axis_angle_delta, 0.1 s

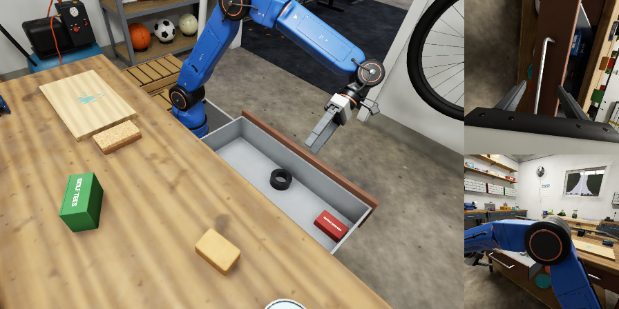R 1005 -79 93, 1 -76 -65, -1 -65 76, 82. Camera 1265 -701 691, -49 48 -73, 67 74 4

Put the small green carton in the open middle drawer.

position: -0.6 -1.2 4.6; rotation: 0.76 -0.55 -0.34 4.5
